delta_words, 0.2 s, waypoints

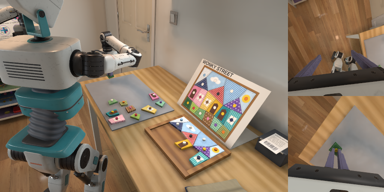R -240 592 1285, 0 100 0, 86 0 -51, 13. L -664 406 1172, 0 100 0, 95 0 31, 128. Base. Camera 1451, 0 52 86, 100 0 0

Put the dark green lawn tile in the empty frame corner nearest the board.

R right 1 tipaway 0 close 12 L right 1 tipaway 0 B500500455
